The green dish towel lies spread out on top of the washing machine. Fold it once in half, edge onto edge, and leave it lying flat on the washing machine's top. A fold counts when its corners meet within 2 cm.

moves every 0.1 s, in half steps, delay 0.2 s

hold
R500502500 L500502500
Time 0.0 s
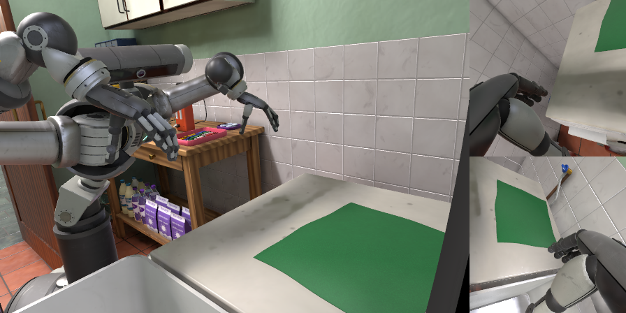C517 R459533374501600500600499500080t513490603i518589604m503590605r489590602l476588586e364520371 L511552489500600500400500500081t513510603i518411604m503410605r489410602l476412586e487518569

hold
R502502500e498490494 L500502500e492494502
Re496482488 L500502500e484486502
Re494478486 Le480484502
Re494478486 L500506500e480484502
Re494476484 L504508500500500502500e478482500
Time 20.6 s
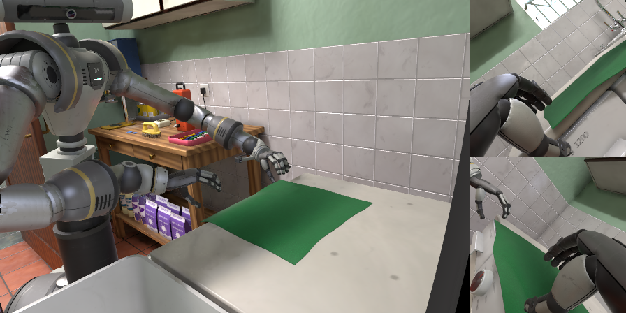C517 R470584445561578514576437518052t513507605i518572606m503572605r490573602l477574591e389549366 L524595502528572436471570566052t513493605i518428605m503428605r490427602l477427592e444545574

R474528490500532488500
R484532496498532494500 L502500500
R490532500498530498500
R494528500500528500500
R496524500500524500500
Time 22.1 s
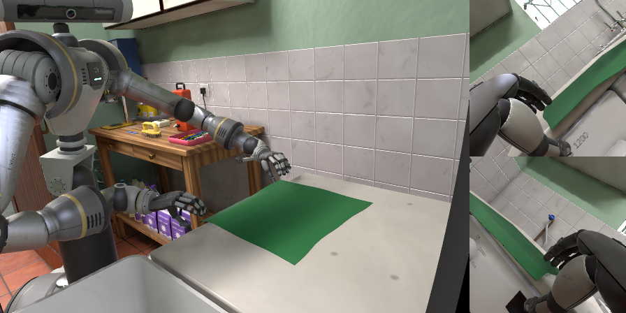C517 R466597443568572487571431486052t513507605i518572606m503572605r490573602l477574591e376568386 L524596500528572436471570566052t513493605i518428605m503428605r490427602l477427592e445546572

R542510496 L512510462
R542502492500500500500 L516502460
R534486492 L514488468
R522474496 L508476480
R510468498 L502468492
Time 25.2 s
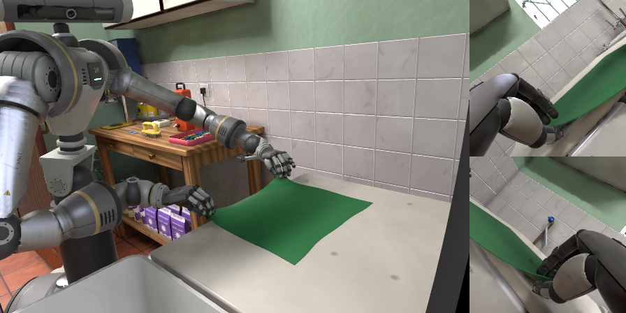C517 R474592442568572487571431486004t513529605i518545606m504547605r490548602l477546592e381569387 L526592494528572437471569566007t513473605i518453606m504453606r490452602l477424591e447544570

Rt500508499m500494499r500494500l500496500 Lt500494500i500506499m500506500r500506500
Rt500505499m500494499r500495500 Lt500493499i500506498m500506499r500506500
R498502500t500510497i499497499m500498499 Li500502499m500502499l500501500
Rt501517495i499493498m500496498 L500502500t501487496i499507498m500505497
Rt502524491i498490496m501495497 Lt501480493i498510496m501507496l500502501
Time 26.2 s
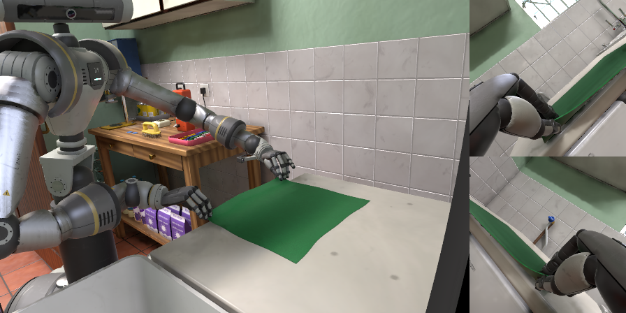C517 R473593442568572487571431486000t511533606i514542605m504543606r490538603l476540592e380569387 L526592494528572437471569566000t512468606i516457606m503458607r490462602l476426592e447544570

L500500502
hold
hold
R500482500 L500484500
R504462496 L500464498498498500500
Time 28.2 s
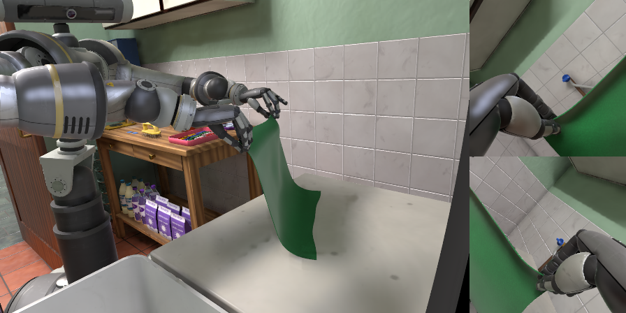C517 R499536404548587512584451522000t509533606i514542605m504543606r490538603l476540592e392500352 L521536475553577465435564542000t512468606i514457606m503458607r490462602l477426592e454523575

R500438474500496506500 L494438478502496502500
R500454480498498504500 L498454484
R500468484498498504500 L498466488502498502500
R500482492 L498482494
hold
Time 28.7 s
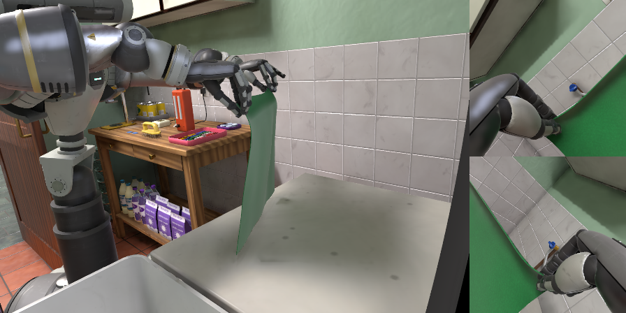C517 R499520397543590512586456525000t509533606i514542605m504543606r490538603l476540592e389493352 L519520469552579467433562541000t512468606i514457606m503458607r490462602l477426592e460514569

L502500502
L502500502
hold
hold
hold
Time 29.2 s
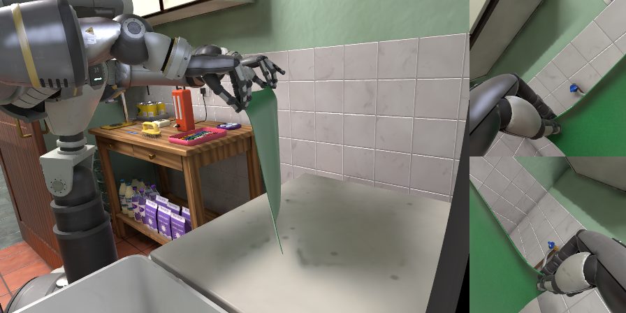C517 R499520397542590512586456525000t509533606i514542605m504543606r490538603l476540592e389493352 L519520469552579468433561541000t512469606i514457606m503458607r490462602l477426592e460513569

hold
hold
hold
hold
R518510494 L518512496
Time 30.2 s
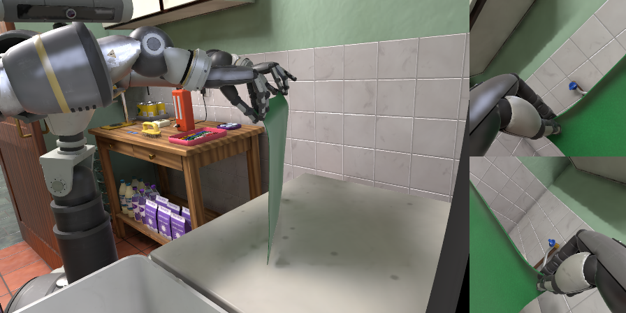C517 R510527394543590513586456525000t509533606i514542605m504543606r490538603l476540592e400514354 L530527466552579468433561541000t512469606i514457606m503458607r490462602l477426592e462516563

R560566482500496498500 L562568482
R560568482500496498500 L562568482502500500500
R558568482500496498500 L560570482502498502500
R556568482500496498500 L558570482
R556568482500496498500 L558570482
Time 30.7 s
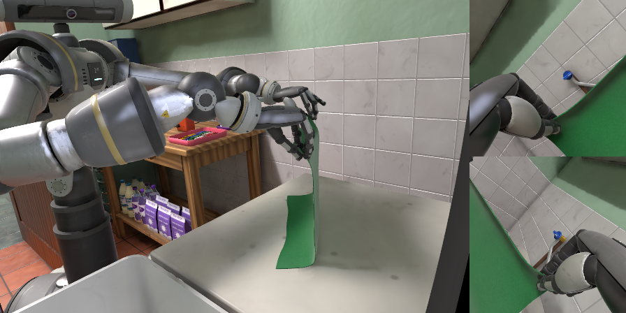C517 R527545389543589515585454527000t509533606i514542605m504543606r490538603l476540592e413531362 L547545461552580468432560541000t512469606i514457606m503458607r490462602l477426592e464524551

R556570482500496498500 L558570484
R548572484500496498500 L550574486502500502500
R532572490500496498500 L534576490
R486556502500496496500 L488558504502502502500
R440540516e436510472 L442540518502504502500e482538558
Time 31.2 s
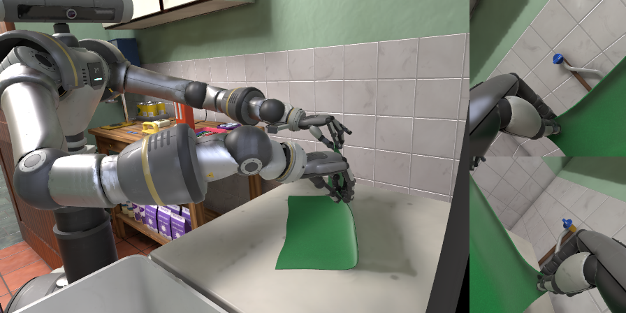C517 R540565385544588517583453530000t509533606i514542605m504543606r490538603l476540592e425541373 L560565457550581469431559542000t512469606i514457606m503458607r490462602l477426592e464530532

R424536522500500496500e424502466 L428536524502504502500
R432546520500498496500 L434546520500504502500
R450556514 L450556514500504502500
R462550510 L462552512
R468538508502500498500 L470538510502502500500
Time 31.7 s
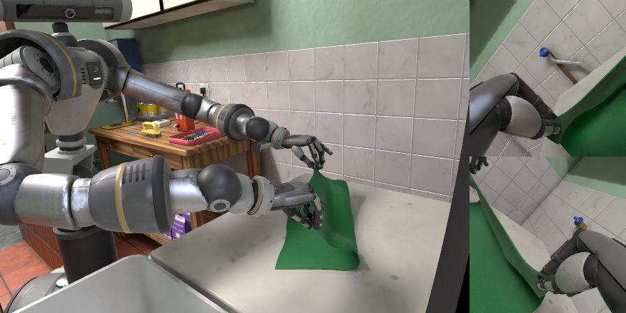C517 R524578390546587518581451532000t509533606i514542605m504543606r490538603l476540592e409544367 L545578462548582468431557545000t512469606i514457606m503458607r490462602l477426592e457542545

R476528506 L476528506
R488516504 L490516504500502500500
hold
hold
hold
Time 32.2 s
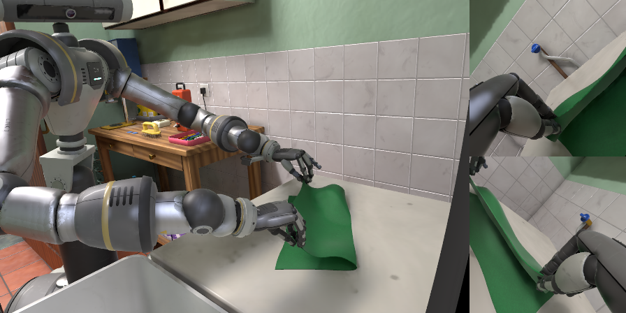C517 R519584391547586518581450531000t509533606i514542605m504543606r490538603l476540592e404546367 L540584463547582468432557546000t512468606i514457606m503458607r490462602l477426592e454547548

hold
hold
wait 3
R494506494498496500500 L488506496500498500500
R488512488498494500500 L474512490502496502500
R484514484500494500500 L468514486502496502500
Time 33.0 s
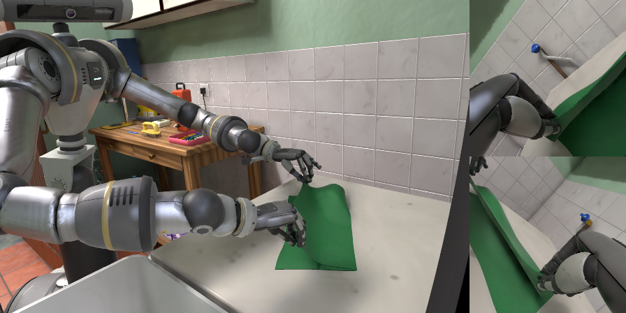C517 R519585391547587518580450532000t509533606i514542605m504543606r490538603l476540592e404547368 L539584463547582468432557546000t512468606i514457606m503458607r490462602l477426592e453548548

R484516484502492500500 L470514488
R486516488 L474520492500498500500
R486518494500496500500 L480520494
R490516498 L488516496502498500500
R494516500 L492514500
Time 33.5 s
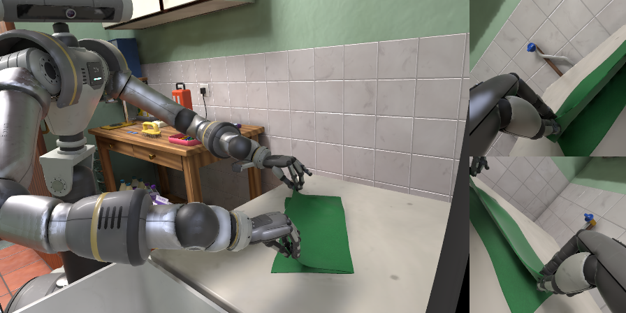C517 R515588387546586521579450536000t509533606i514542605m504543606r490538603l476540592e401550369 L532589460547583470430556544000t512468606i514457606m503458607r490462602l477426592e449554547

hold
hold
L500502500
R500500500 L500502500500500502500
L500502500
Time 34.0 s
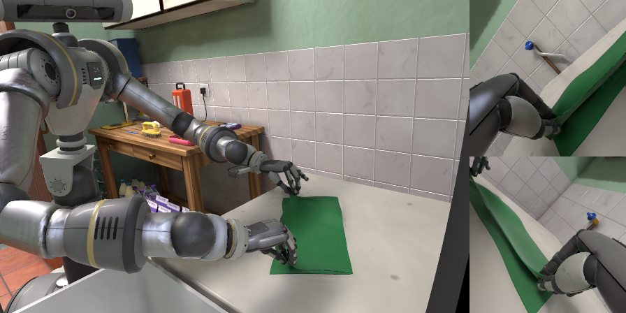C517 R514591387546586521578450537000t509533606i514542605m504543606r490538603l476540592e400552370 L530591460548583471430556544000t512469606i514457606m504458607r490462602l477426592e448555547

L500502500500500500500
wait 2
Rm500493497 Lt503477491
Rt505515494i503495498m500498498r499505500l499504501 Lt502484494i503507498m500502498r499495500l500503501
Rt504499498i503506500m499508499r499512501l499514501 Lt501500498i503496500m500490500r499485501l500509501
Rt503488499i502515501m500510499r499518500l500519500 Lt500510498i502486500m500486499r499480501l501513500
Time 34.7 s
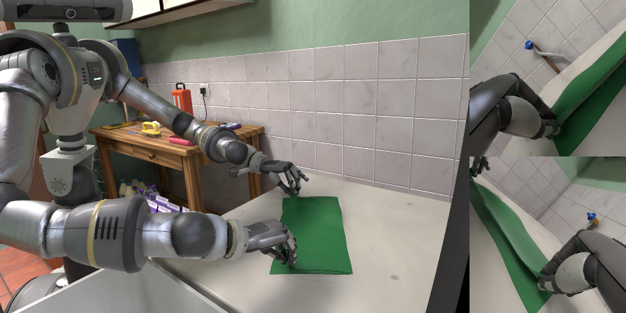C517 R514591387546586521578450537000t509533606i514542605m504544606r490538603l476540592e400552370 L530591460547583471429556544000t512469606i514457606m504458607r490462602l477426592e448555547

Rt503487499i501517500m500513499r500514500l500514500 Lt499512498i501484499m500483499r500486500l500510500
Rt501487500i501514499m500511500r501507499l501507499 Lt499512499i501489498l500503499
Rt500494500i500506499m500506500r501506499l501504499 Lt500506500i501493499r501496499
Ri500501500 Ll500501499
R498500498r500503500 L500498502t500500501r500497500
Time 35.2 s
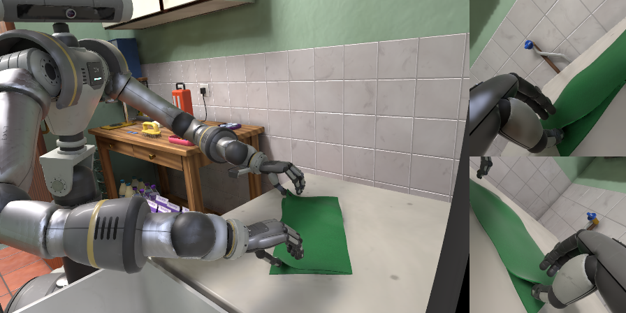C517 R514591387546586521578450537026t513520604i518559605m504558605r489556602l476558592e400552370 L530591460547583471429555544025t512480604i518443605m503442605r489444602l477438592e448555547

R488500494 L492498512e502496518
R474496490 L484496524t500499500r500499500
R462486484 L478486536
R456470478e456464470 L474470540
R458446480 L476448538
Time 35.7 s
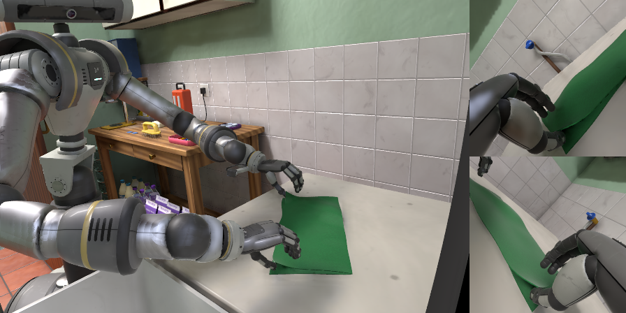C517 R510590386545586521578450537027t512519604i518559606m504559605r489559602l477561591e395550368 L528590464547583471429555544027t512480605i518441605m503441605r489441602l477439592e447555553

R466426484 L482428530
R476422490 L486422524
R482428494500500500500 L488428518e514456534
R488438494 L492436512e514460526
R490446494 L494446510e512468520
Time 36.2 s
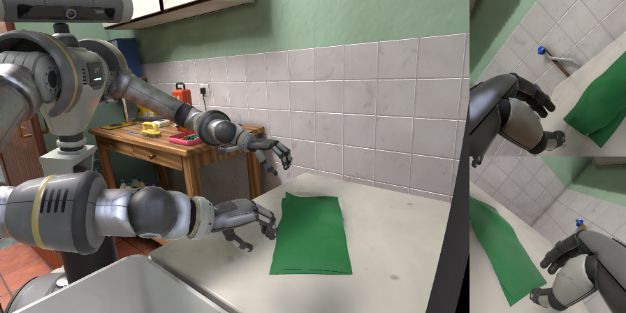C517 R500571381546586521578450537027t512519604i518559606m504559605r489559602l477561591e386533358 L522572473547583471429556544027t512480604i518441605m503441605r490441602l477439592e448546566

R492458496 L496458508
R494468498 L498468508
R496482500 L498482502
hold
hold
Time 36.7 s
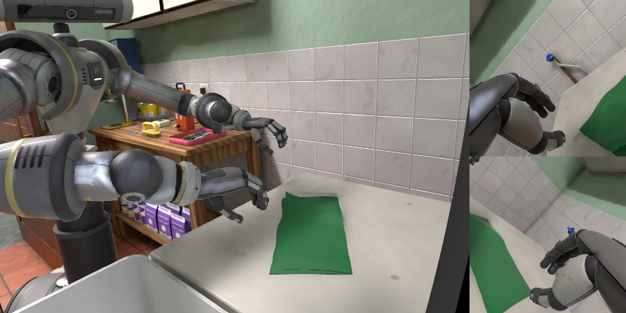C517 R498561380546586521578450537027t512519604i518559606m504559605r489559602l477561591e384525355 L521561475547583471429555544027t512480604i518441605m503441605r490441602l477439592e450540570

hold
R516506518498500504500
R530512532498502508500
R536510536496502508500e546478496
R534512536496502508500e540520508
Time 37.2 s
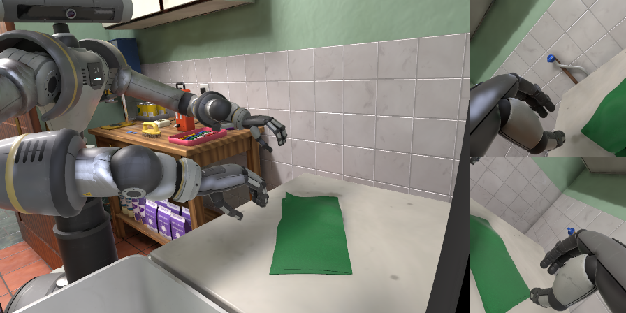C517 R500562383544588520579452537027t512519604i518559606m504559605r489559602l477561591e389520354 L521561474547583471430556544027t512480604i518441605m503441605r490441602l477439592e450540570

R536512538496502508500e540544516
R544514546496504510500e548560524
R558520560494506514500
R568524572492506516500
R572522576492504518500
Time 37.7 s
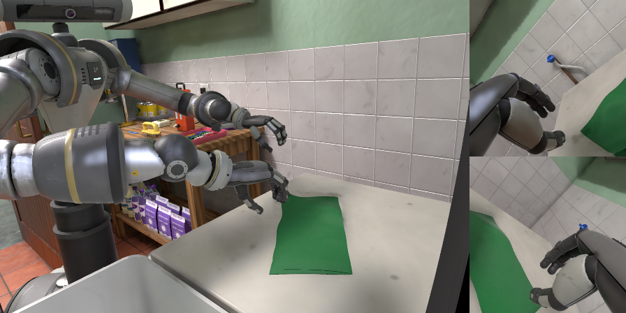C517 R511566394536592516584461536027t512519604i518559606m504559605r489559602l477561591e403533360 L521561474547583471429555544027t512480604i518441605m503441605r490441602l477439592e450540570

R572524576494504518500
R572526576494504516500
R570530574492504516500
R568532574492504518500
R564538570494504516500
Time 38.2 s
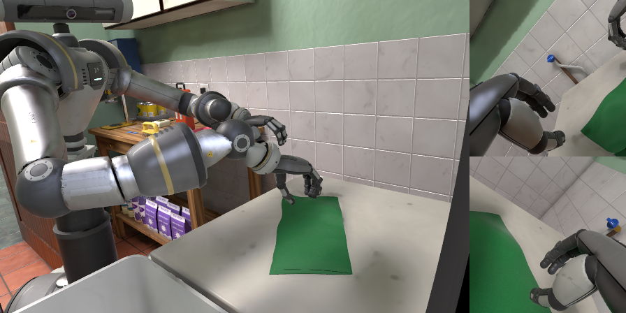C517 R530573415521597509591478535027t512519604i518559606m504559605r489559602l477561591e429545379 L521561475547583471429555544027t512480604i518441605m503441605r490441602l477439592e450540570

R556548558494502514500
R542554542494500512500
R528552526
R518546514
R510536506500500500500
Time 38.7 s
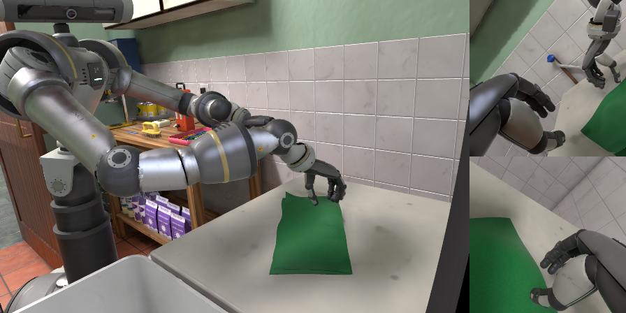C517 R545585431507600503594493534027t512519604i518559606m504559605r489559602l477561591e446547399 L521561475547583471429555544027t512480604i518441605m503441605r490441602l477439592e450540570

R504522504
R502510500
hold
R500500500
hold
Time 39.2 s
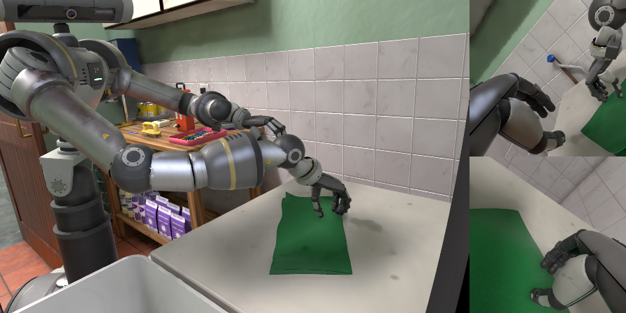C517 R547592432507600502594493534027t512519604i518559606m504559605r489559602l477561591e447548402 L521561475547583471429555544027t512480604i518441605m503441605r490441602l477439592e450540570

R498500504 L500500508500502500500
R494500514 L500500520498504500500
R490500526 L498498536498508500500
R488498534500498500500 L498498548500510500500
R486498540 L498498556500512500500
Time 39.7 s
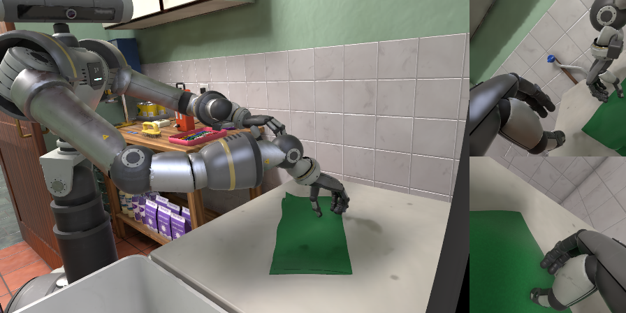C517 R545592436507600502594493534027t512519604i518559606m504559605r489559602l477561591e446549402 L520561480546583468431556547027t512480604i518441605m503441605r490441602l477439592e448539574

R484500544500498500500 L498498560500514500500
R482500548500496500500 L498498564500514500500
R478500550500496502500 L498498566500514500500
R474500552500496502500 L498498562500514500500
R472500554500496500500 L500498556500512500500
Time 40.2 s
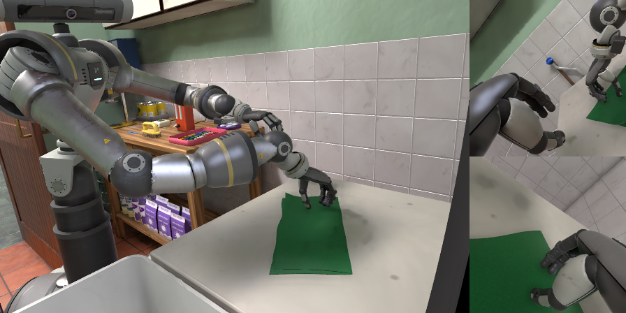C517 R540592449506600503593493537027t512519604i518559606m504559605r489559602l477561591e445552405 L520560497542583463438556555027t512480604i518441605m503441605r490441602l477439592e442529588

R470502552500496500500 L500498548500510502500
R470500546500496500500 L500498542500508502500
R470500540500496500500 L500498534500508500500
R474500534e494506500 L498500526500506500500
R480500528500498500500 L498500520500504500500
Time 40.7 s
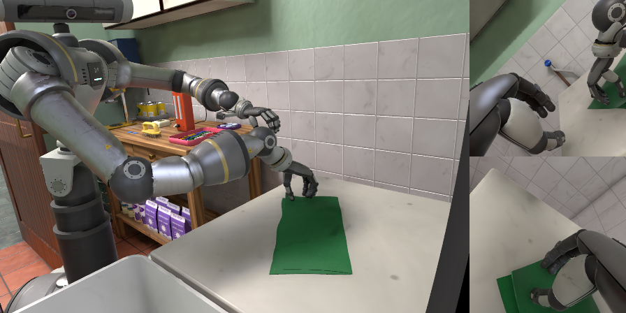C517 R532592461506600503591493540027t512519604i518559606m504559605r489559602l477561591e442556407 L519560508538583459443556560027t512480604i518441605m503441605r490441602l477439592e439516596

R486498518500498500500 L500500516500504500500
R488500514 L502500510
hold
hold
hold
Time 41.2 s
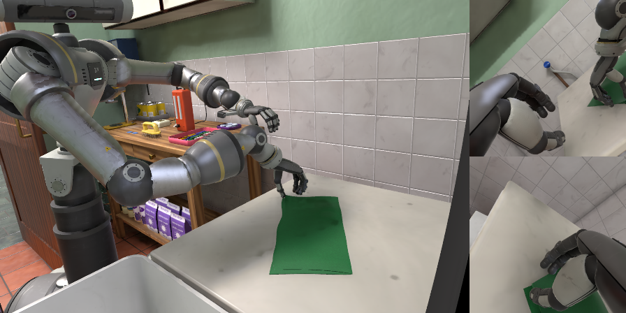C517 R528592466506600503591493541027t512519604i518559606m504559605r489559602l477561591e442557407 L519560512537583458445556561027t512480604i518441605m503441605r490441602l477439592e438512597

R498484500
R496466498
R488448486502500496500
R478438470504502490500
R468438454506504486500
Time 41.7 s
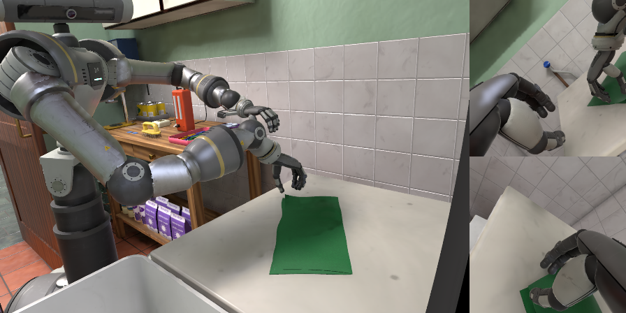C517 R526583464509600504591491541027t512519604i518559606m504559605r489559602l477561591e442555404 L519560512537583458445556562027t512480604i518441605m503441605r490441602l477439592e438512597

R464442448508504484500
R466450450508504484500
R470460456506502486500
R478470466504502490500
R484478476504502492500
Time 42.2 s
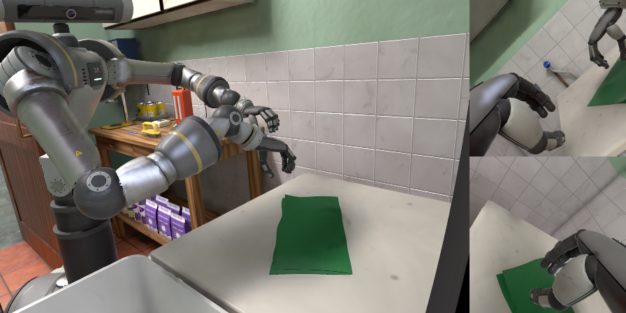C517 R519570452522597509590476537027t512519604i518559606m504559605r489559602l477561591e431554389 L519560511537583458445556562027t512480604i518441605m503441605r490441602l477439592e438512597

R492488488
hold
R500498500
hold
R498500496
R492498480
